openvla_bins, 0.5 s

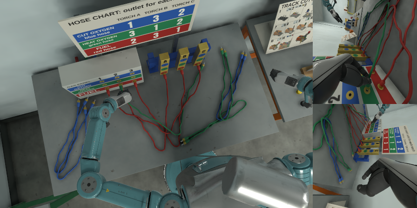R 558 -145 1069, 13 -47 87, -98 -20 4, 10, tips 15 29 124, 15 65 125, 7 44 74. L -167 -57 1152, -18 -41 89, -95 29 -6, 0, tips 15 -38 125, 16 -55 126, 7 -45 62. Base. Camera 1274, 0 -19 -98

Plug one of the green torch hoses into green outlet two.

128 128 128 128 128 128 27 128 128 128 128 128 128 128 128 128 126 123 129 128 128 128 0 128 128 128 128 128 128 128 128 128 128 128 128
